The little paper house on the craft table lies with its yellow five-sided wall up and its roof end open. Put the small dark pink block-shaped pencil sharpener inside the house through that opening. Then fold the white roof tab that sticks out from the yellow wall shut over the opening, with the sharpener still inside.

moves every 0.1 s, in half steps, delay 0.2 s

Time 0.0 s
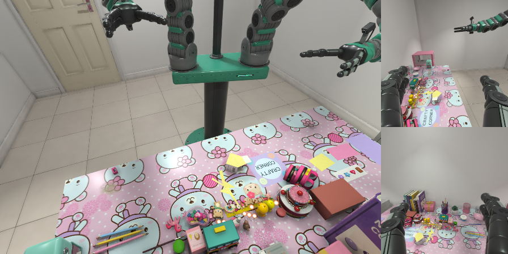C543 R466529387544509411411497455126t500425646i512574647m488574647e432494505 L600561388403507476477509597126t500575645i512426647m488426647e667524459

hold
R498508499501498503500t500502501i500498501m500498501
R491522496504498504500t500506502i500495501m500495501
R481544488509496509500t500505500i500496500m500496500
R471566481514494516500i500496499m500496499
R462584477517492520500t500501499i500498499m500498499
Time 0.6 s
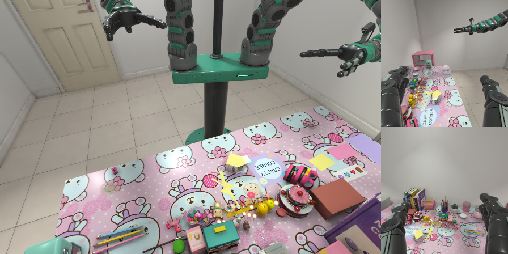C543 R465532386545511412411496454124t500429647i512570648m488570648e432493504 L600561388403507476477509597126t500575645i512426647m488426647e667524459

R459592475518492522500t500503499i500496499m500496499
R461596476520490523500t500508500i500496500m500496500e500496420
R459598475522490524500t500509500i500495500m500495500e501498416
R460596473520492523500t500509500i500491500m500491500e499508417
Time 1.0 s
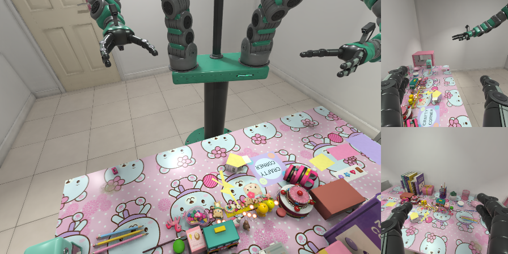C543 R456552381548531418416488446113t500434646i512565647m488565647e431491488 L600561388403507476477509597126t500575645i512426647m488426647e667524459

R461594474520492523500t500507500i500489500m500489500e499514421
R460596473520492523500t500506500i500488500m500488500e500518420
R459594475520492523500t500505500i500495500m500495500e501522420
R461598476520492523500t500505499i500495500m500495500e501528420
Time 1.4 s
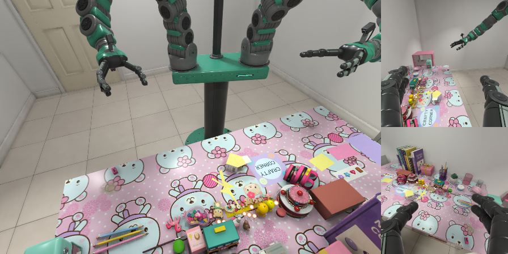C543 R448572376548549427423484438092t500444646i512554647m488554647e430494470 L600561388403507476477509597126t500575645i512426647m488426647e667524459

R459596475520494523500t500506499i500495500m500495500e503532421
R460596473520494523500t500507500i500489500m500489500e505536422
R461596474519492525500t500508500i500489500m500489500e506540420
R460594473517492524500t500508500i500488500m500488500e509544422
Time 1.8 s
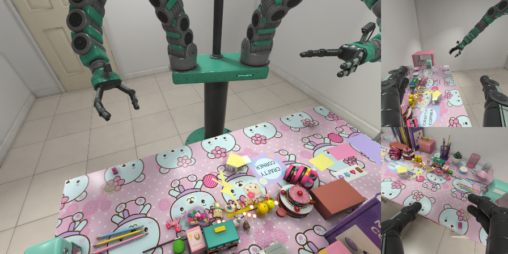C543 R441591372544564437429482432081t500450645i512548647m488548647e430499457 L600561388403507476477509597126t500575645i512426647m488426647e667524459

R461598476519492525500t500507500i500495500m500495500e509550424
R457592474517494524500t500506500i500495500m500495500e506554429
R454588471516494521500t500509500i500495500m500495500
R452578472512496517500t500505500i500495500m500495500
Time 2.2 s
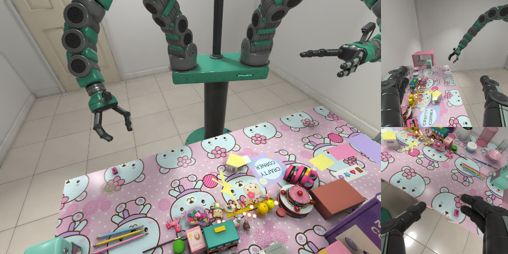C543 R432613366536580452439481423060t500460646i512537647m488537647e431511437 L600561388403507476477509597126t500575645i512426647m488426647e667524459

R446564469505498512500t500505500i500495500m500495500
R451546473t500501500i500499500m500499500
R461528479500502504500t500505499i500497499m500497499
R477514488t500503500i500498500m500498500
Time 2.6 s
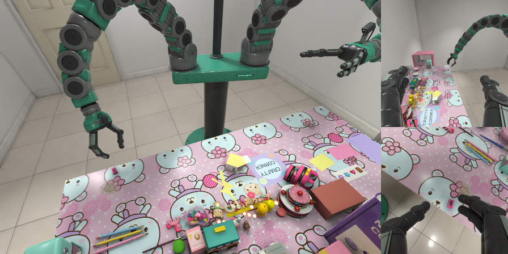C543 R423626361531586458443482420049t500466646i512532647m488532647e428521429 L600561388403507476477509597126t500575645i512426647m488426647e667524459

Rt500503500i500498500m500498500
Rt500506499i500495499m500495499
Rt500500501i500499500m500499500
R498500499t500499500i500501500m500501500
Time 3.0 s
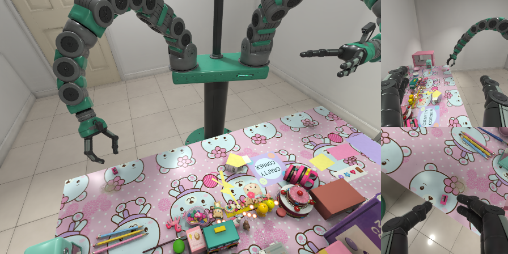C543 R419629359529586458443481420042t500470645i512529646m488529646e424525426 L600561388403507476477509597126t500575645i512426647m488426647e667524459

hold
hold
R498500499
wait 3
R501508498t500502500i500499500m500499500
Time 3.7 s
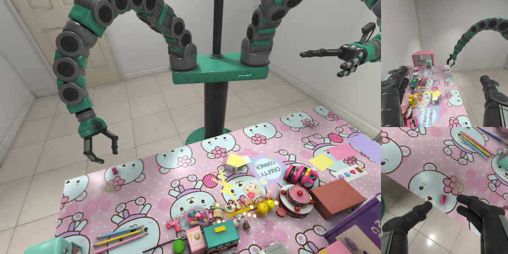C543 R419629359529586458442481421043t500469645i512530646m488530646e424525426 L600561388403507476477509597126t500575645i512426647m488426647e667524459

R503518495t500505499i500496500m500496500
R504534491500498500500t500504500
R505546489500496500500i500498500m500498500
R506552487i500499500m500499500
R506546487498498499500
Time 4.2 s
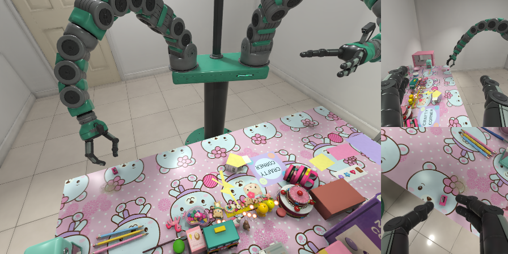C543 R419634357530586458443481420036t500473645i512527646m488527646e422530424 L600561388403507476477509597126t500575645i512426647m488426647e667524459

R507536490498498499500t500503500i500497500m500497500
R505528494t500501500i500499500m500499500
R504520497t500504500i500496500m500496500
R501514498t500504500i500496500m500496500
